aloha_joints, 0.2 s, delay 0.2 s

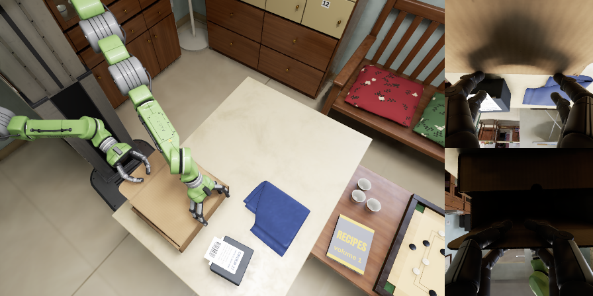R joints -44 -23 7 104 113 51 140, 474 -16 157, 90 9 -42, -10 99 0, 17, tips 18 -17 147, 18 16 146, -18 17 146, -18 -17 147. L joints -13 37 21 17 6 -60 -50, 723 83 101, 43 4 -90, -10 99 0, 109, tips 18 62 146, 18 -63 147, -18 -64 147, -18 64 147. Torso joints 827. Base. Camera 960 -90 995, -36 36 -86, 73 68 -2
[-0.227, 0.642, 0.370, 0.304, 0.109, -1.049, -0.881, 0.86, 0.018, 0.062, 0.146, 0.018, -0.063, 0.147, -0.018, -0.064, 0.147, -0.018, 0.064, 0.147, -0.762, -0.395, 0.125, 1.818, 1.967, 0.884, 2.440, 0.13, 0.018, -0.017, 0.147, 0.018, 0.016, 0.146, -0.018, 0.017, 0.146, -0.018, -0.017, 0.147, 0.827, 0.000, 0.000, 0.000]

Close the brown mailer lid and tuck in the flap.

[-0.227, 0.649, 0.352, 0.298, 0.102, -1.039, -0.884, 0.75, 0.019, 0.061, 0.147, 0.018, -0.058, 0.148, -0.018, -0.064, 0.147, -0.018, 0.065, 0.147, -0.730, -0.387, 0.169, 1.845, 2.035, 0.908, 2.321, 0.14, 0.019, -0.017, 0.147, 0.018, 0.017, 0.146, -0.018, 0.017, 0.146, -0.018, -0.016, 0.147, 0.827, 0.000, 0.000, 0.000]
